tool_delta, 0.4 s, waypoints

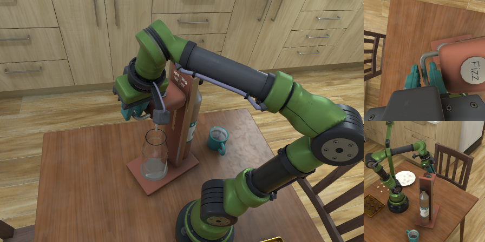R -65 434 397, -24 95 20, 79 8 61, 20. Camera 783, 9 75 65, 99 -11 0

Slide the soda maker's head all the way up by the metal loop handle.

R500486437500500500540
